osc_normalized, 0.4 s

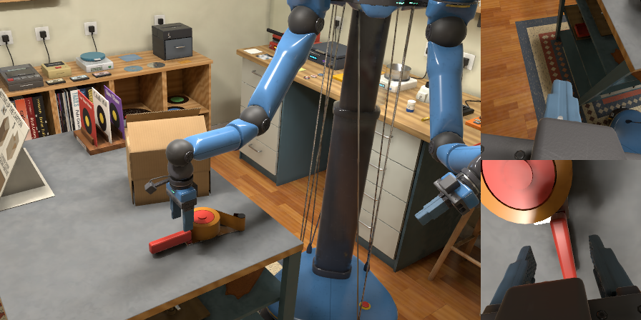R 564 -500 89, 0 0 -100, 71 70 0, 63. L 650 132 258, 28 -70 -66, -93 -36 -2, 0. Base. Camera 1693 -148 931, -87 -14 -48, -18 98 3

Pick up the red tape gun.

[-0.002, 0.007, -0.138, 0.000, 0.000, 0.000, -0.33, 0.000, 0.000, 0.000, 0.000, 0.000, 0.000, 1.00, 0.000, 0.000, 0.000]
